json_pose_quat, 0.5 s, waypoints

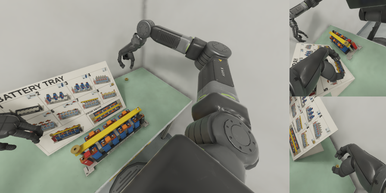R 541 -338 212, 0 0 -100, 82 57 0, 33, tips 15 23 124, 24 71 126, 6 71 125, -10 40 66, -21 39 60. L 410 157 181, -1 0 -100, 27 96 0, 46, tips 15 -16 124, 24 -77 125, 7 -78 125, -10 -40 66, -21 -39 59. Base. Head -42 45. Camera 87 -55 529, 48 -47 -74, -67 -74 5
{"right": {"position": [0.541, -0.338, 0.212], "rotation": [0.001, -0.462, -0.887, 0.000], "gripper": 0.033, "thumb": [0.015, 0.023, 0.124], "index": [0.024, 0.071, 0.126], "middle": [0.006, 0.071, 0.125], "ring": [-0.010, 0.040, 0.066], "little": [-0.021, 0.039, 0.060]}, "left": {"position": [0.410, 0.157, 0.181], "rotation": [0.003, -0.134, -0.991, 0.001], "gripper": 0.046, "thumb": [0.015, -0.016, 0.124], "index": [0.024, -0.077, 0.125], "middle": [0.007, -0.078, 0.125], "ring": [-0.010, -0.040, 0.066], "little": [-0.021, -0.039, 0.059]}, "base": [0.000, 0.000, 0.000], "head": [-0.732, 0.787]}

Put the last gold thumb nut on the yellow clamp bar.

{"right": {"position": [0.653, -0.392, 0.110], "rotation": [0.001, -0.529, -0.848, 0.001], "gripper": 0.047, "thumb": [0.015, 0.015, 0.124], "index": [0.024, 0.079, 0.126], "middle": [0.006, 0.078, 0.125], "ring": [-0.010, 0.040, 0.065], "little": [-0.021, 0.040, 0.059]}, "left": {"position": [0.314, 0.057, 0.175], "rotation": [0.003, -0.131, -0.991, 0.000], "little": [-0.021, -0.039, 0.060]}, "head": [-0.729, 0.787]}
